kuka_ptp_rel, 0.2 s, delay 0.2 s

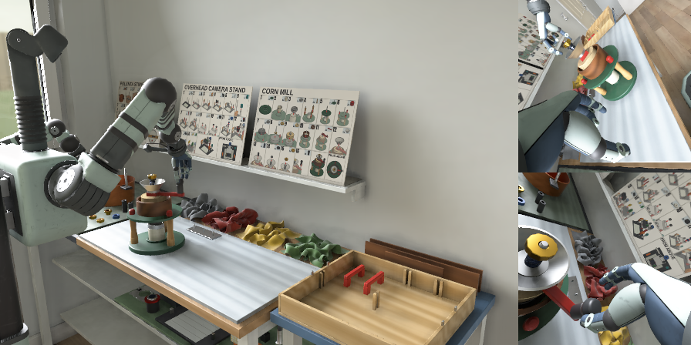R joints 140 12 49 104 32 -8 -25, 517 1 258, 1 0 -100, 85 53 0, 53, tips 12 6 105, 20 71 106, 5 72 105, -8 34 56. L joints 148 94 51 123 74 -24 -112, 359 324 183, 0 1 -100, -50 87 0, 40, tips 13 -3 104, 13 -75 106, 5 -36 62, -8 -34 55. Torso joints 785. Base. Camera -375 -1211 657, 70 66 -25, 68 -73 -1

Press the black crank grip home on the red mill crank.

R: PTP_REL {A1 -0.06, A2 -0.20, A3 0.05, A4 -0.21, A5 0.02, A6 -0.08, A7 0.06}
R: GRIP(38.0)
R: SET_thumb({thumb_x 0.1, thumb_y 1.0, thumb_z -0.2})
L: GRIP(39.8)
